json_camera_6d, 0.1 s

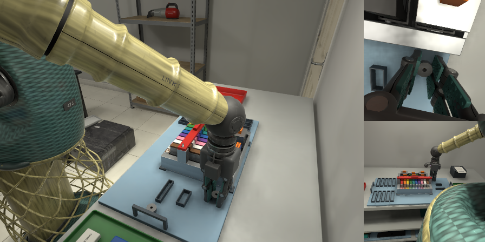R 90 189 582, 1 86 51, 85 26 -46, 21. Base. Camera 1372, -1 -86 -51
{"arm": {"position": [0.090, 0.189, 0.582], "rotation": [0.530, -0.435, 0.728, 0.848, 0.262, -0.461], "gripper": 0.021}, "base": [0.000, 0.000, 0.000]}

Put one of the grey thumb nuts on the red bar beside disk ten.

{"arm": {"position": [0.090, 0.189, 0.582], "rotation": [0.529, -0.435, 0.729, 0.848, 0.262, -0.460], "gripper": 0.000}, "base": [0.000, 0.000, 0.000]}
